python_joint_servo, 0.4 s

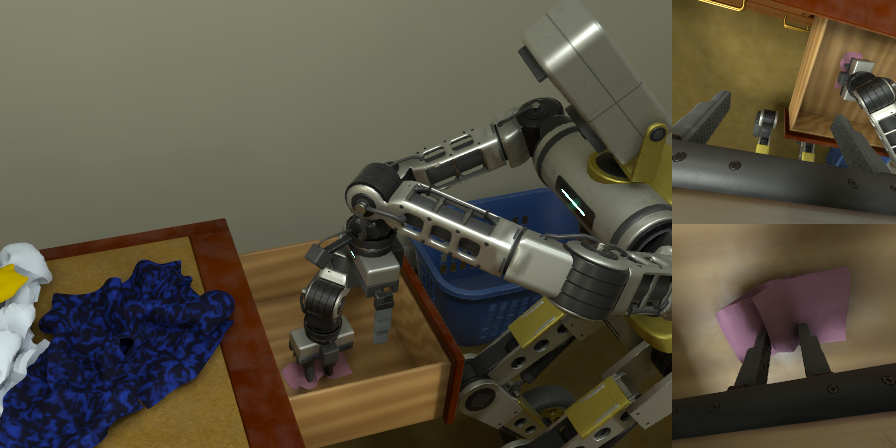R joints 65 15 -85 62 65 -81 -48, 519 -101 566, 1 -9 -100, -99 -12 0, 30. L joints 119 19 -105 65 117 -98 45, 518 116 940, 0 0 -100, 0 -100 0, 110. Torso joints 211. Camera 853 943 1802, -25 -74 -62, -95 31 3
right.servo_j([1.136, 0.256, -1.483, 1.075, 1.139, -1.409, -0.840])
right.gripper.move(0.030)
left.servo_j([2.083, 0.336, -1.827, 1.143, 2.039, -1.704, 0.777])
left.gripper.move(0.110)
torso.move(0.211)

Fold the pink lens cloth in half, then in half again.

right.servo_j([1.133, 0.255, -1.484, 1.070, 1.137, -1.405, -0.841])
right.gripper.move(0.044)
left.servo_j([2.083, 0.334, -1.827, 1.141, 2.039, -1.705, 0.776])
